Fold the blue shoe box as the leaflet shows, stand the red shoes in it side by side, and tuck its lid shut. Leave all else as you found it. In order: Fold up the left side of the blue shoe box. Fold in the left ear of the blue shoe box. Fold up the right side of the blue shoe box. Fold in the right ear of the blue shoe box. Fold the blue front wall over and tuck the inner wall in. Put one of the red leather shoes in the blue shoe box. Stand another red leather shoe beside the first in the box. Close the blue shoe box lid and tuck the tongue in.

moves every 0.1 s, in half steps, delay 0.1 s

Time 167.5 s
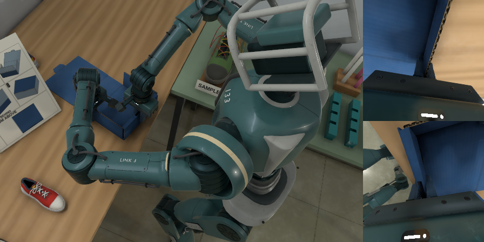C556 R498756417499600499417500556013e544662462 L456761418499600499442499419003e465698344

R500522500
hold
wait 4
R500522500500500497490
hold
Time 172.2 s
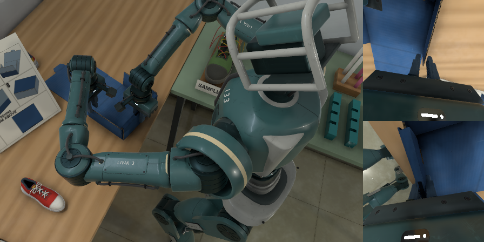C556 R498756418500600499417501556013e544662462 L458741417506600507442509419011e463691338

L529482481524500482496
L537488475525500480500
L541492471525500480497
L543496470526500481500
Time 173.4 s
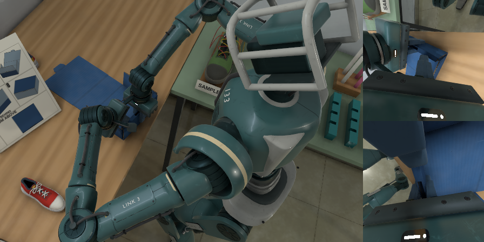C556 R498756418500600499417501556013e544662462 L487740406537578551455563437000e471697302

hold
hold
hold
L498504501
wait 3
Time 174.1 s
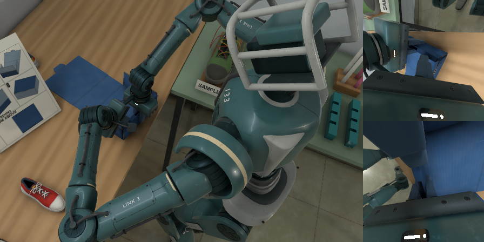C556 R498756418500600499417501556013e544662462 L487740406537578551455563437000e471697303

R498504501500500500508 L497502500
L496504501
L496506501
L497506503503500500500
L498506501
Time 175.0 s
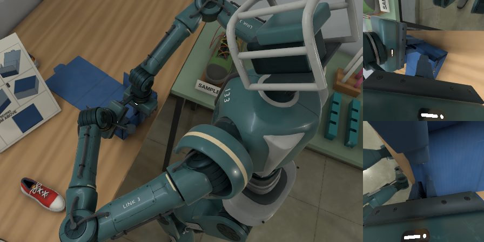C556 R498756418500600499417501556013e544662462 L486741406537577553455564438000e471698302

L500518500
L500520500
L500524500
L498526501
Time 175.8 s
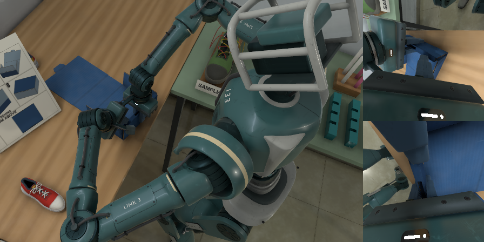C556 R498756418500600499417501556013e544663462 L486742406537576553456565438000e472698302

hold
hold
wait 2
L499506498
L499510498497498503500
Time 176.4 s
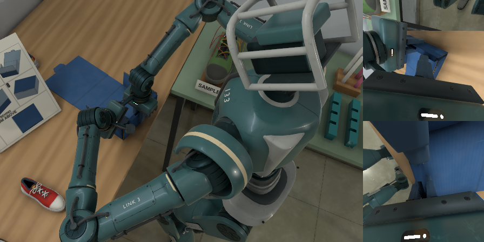C556 R498756418500600499417501556013e544662462 L486741407538576553456565438000e472698302

L500512497
L500516497497500503500
L500518497
L500520497
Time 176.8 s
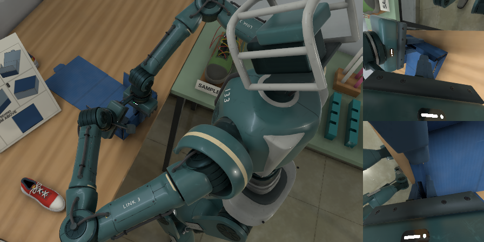C556 R498756418500600499417501556013e544662462 L486742406536577553455564437000e471698302

L500522497
L500524497496500501500
L500528497
L500530497
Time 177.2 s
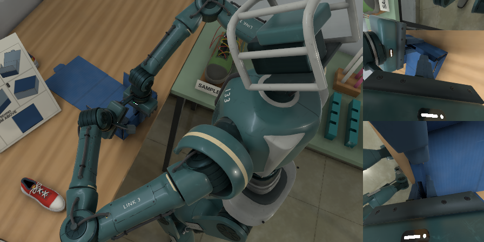C556 R498756418500600499417501556014e544663462 L486742406536577553455564438000e472698302

L502534496
L502536496494500502500
L502538496
L502540496
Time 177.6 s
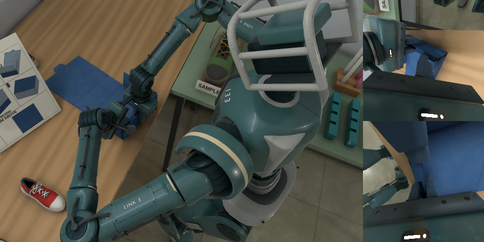C556 R498756418500600499417500556013e544663462 L486742406536577553455564438000e472698302

L502544496
hold
hold
hold
hold
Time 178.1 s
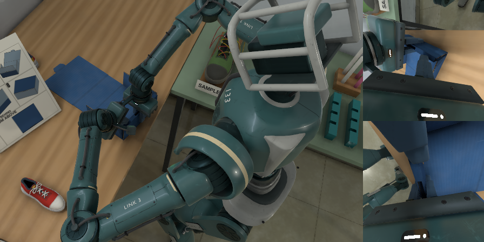C556 R498756418500600499417500556014e544663462 L486742406536576554455565438000e472698302

hold
R498502501500500500517 L501532494
L498522491
L497512490
L494500487
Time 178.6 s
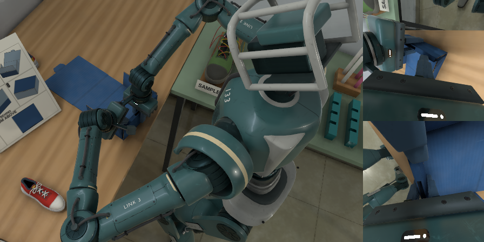C556 R498756418500600499418501557028e544663462 L486742406536577553455564438000e472698302

L491492486
L492482491
L493476495
L496476495
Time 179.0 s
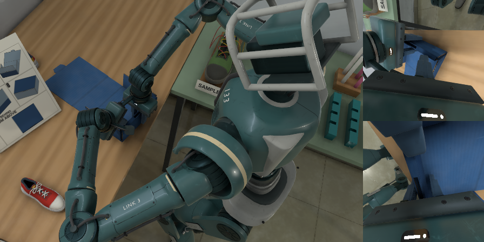C556 R498756418500600499417501556031e544662462 L485740404536578551455562436000e472696300

L497486497
hold
hold
R499464498 L478490467491498505514
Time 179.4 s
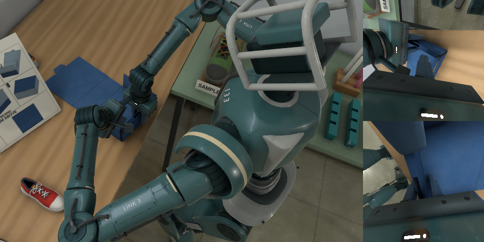C556 R498756418500600499417500556031e544662462 L484737404536578551455562436000e472695300

R499428498 L458478433482496510523
R501410504e520448509 L447472420480496514500
R503416513500498497503 L444480422480498511523e514460463
R504426527500492497500 L439488429480498511500
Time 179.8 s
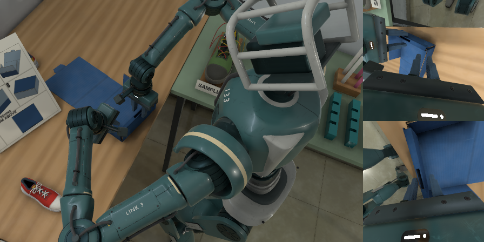C556 R498742418500600499417500556031e548653464 L476733390529586542452551428025e474688292

R506438539500484500505 L437494433479498512516
R513450554500478500500 L430500433477498513500
R516456567500472500505 L424502433476496515513
R518466578500472500500e551488546 L424506433474496516500
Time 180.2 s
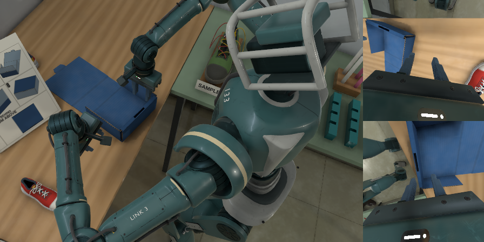C556 R499729428500600499411501545042e556648472 L461731375520594529450535421049e476683288

R518468588500472500505 L421506433474496516512
R522472590500470500500 L420504434476496518500
R527474589500470500506 L420506434476496518511
R527474584502470499500e555496535 L425508437477496516500
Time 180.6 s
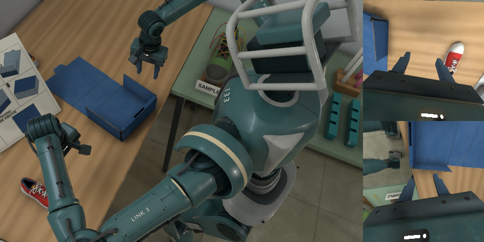C556 R504722446500600499403500525053e569648483 L445732361508599512450514415070e476682288

R527472576502470499507 L433516441480496514500
R528472572500468500500 L440538446486498509500
R531474573500468500507 L449554454
R533474574502468499500e552498522 L470540473
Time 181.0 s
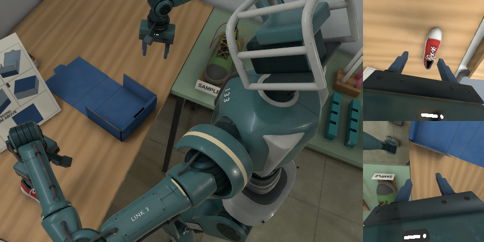C556 R509716463500600499400500502066e580648490 L431738348501600500451500413075e476683288

R533474571502468499506 L490514490
R537474570500466500500 L499502498
R536478566500468500500
R523488541500480500500
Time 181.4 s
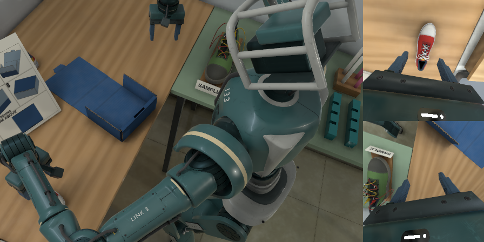C556 R517710478501600499402500478075e591649494 L428741346501600499451500413075e477683288

hold
hold
hold
hold
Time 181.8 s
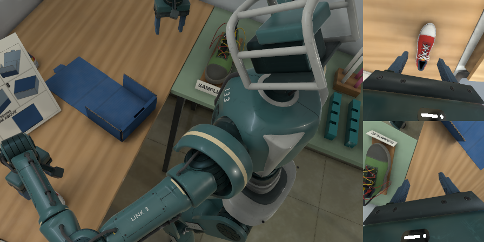C556 R518710482501600499404500472075e592649494 L428741346501600499451500413075e477683288

R498500501
L500498500
R500500500
hold
hold
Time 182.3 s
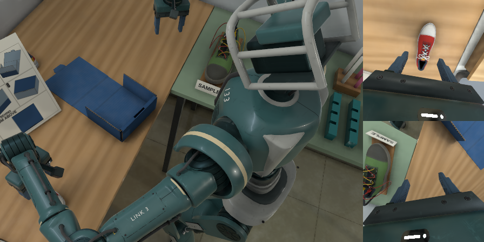C556 R518710482501600499404501473075e592649494 L428741346501600499451500413075e477683288

hold
L500518497
L499536496502498499500
L497546497
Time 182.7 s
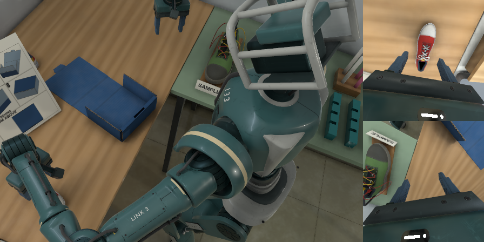C556 R518710482501600499404500473075e592649494 L428745345501600500451500413075e477684287

L499546498501500502497
L500546500
L502546499500500500500
L500544500
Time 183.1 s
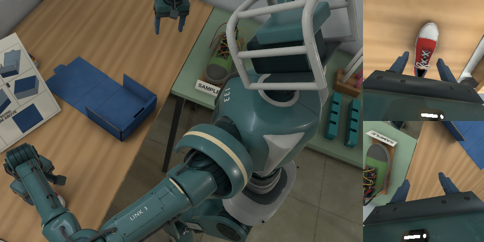C556 R518709482501600499404500473075e592649494 L428755345501600500452500413072e477686288

L501542502
L500526500
L500510500500500500503
hold
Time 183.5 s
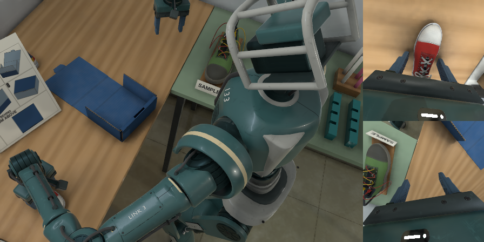C556 R518710482501600499404500473075e592649494 L428761345501600500451501413075e476688289

L500498500500500500494
L500498500
L500498500500500500494
L500500500500500500494
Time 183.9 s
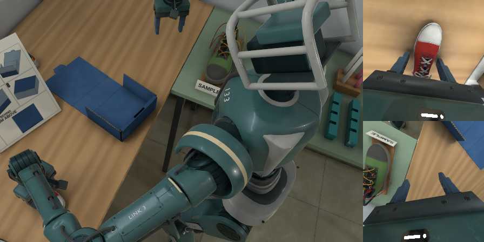C556 R518710482501600499404500473075e592649494 L428760345501600500451501413067e476688289

L500500500500500500494
L500500500500500500494
L500500500500500500494
L500500500500500500494
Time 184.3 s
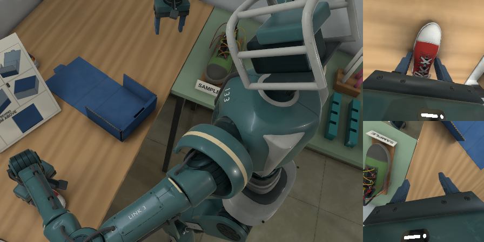C556 R518710482501600499404500473075e592649494 L428760345501600500451501413056e476688289

hold
hold
L500500500500500500494
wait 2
L504468507500496500500
L510438515500490500500
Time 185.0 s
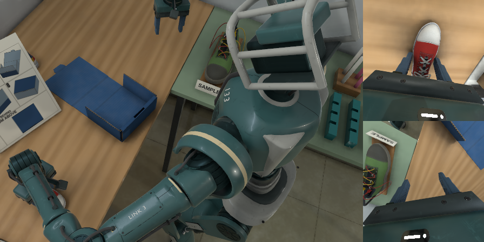C556 R518710482501600499404501473075e592649494 L429758346501600500452501412055e476688289

L516428523500484500500
L523440531500478500500
L530448540500472500500e492490509
L535452549500468500500
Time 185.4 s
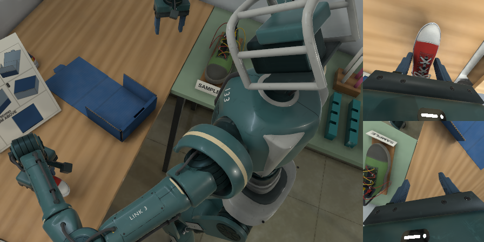C556 R518709482501600499404501473075e592649494 L433745352500600500467500406055e476685289

L540458558500468500500
L543466565500466500500
L546476568502466499500
L545484567502466499500
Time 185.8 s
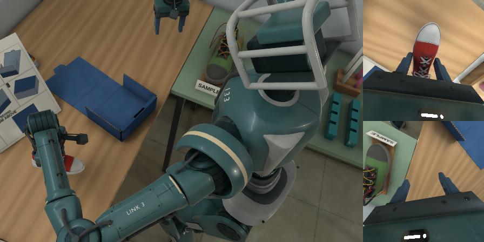C556 R518710482501600499404501473075e592649494 L442737365500600501491501400055e472687296

L542490564500468500500
L540492561500468500500e481510546
L543496558499466498500
L541498557502466499500
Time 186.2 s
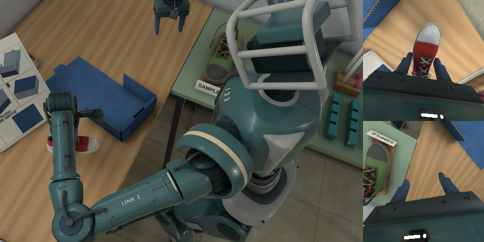C556 R518709482501600499404501473075e592649494 L451735378500600500515500401055e468690306

L543500555502466499500
L541498557500466500500
L543496558500466500500
L544494557500466500500
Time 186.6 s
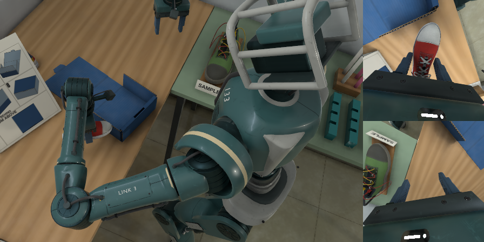C556 R518710482501600499404501473075e592649494 L460735390500600501540501408055e465693317

L543494555500466500500
L544496560500466500500
L545500564502468499500e494502565
Re499494496 L548502564502470499500e494488565
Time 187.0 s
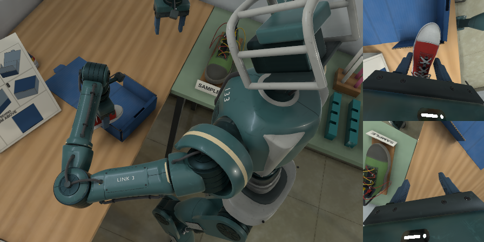C556 R518710482501600499404501473075e592649494 L469735403500600501561501421055e464695330

L552504569500472500500
L555506574500474500500
L552512566500474500500
L542516554502476499500
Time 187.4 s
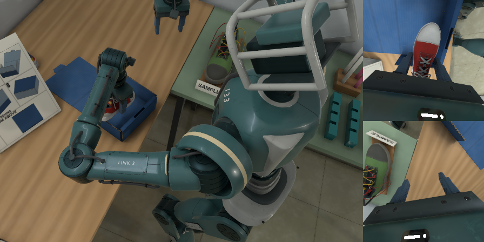C556 R518710482501600499404500473075e592648494 L480736418500600501576500434055e465696346

L527526532502484499500
L513538515500492500500
L507552505
L505558503e507520496
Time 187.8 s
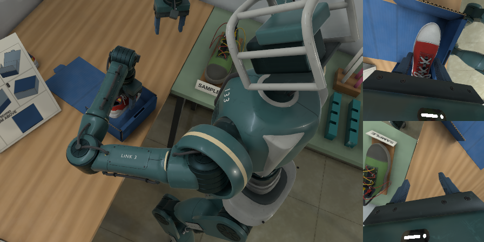C556 R518710482501600499404500473075e592648494 L484744422500600501581500441055e467701351

L504538502
hold
L500500500
hold
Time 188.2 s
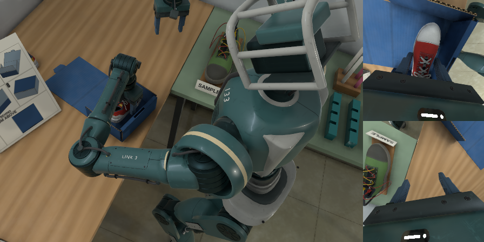C556 R518710482501600499404500473075e592648494 L485749423500600501580500441055e468702350

hold
L500504500
L500510500
L502512499
L502512499
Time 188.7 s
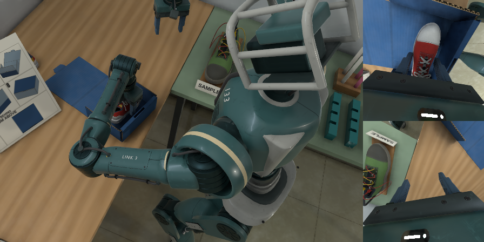C556 R518710482501600499404500473075e592648494 L485751423500600501580500441055e468703350

L502512499
L500512497
L500510497
L502510499
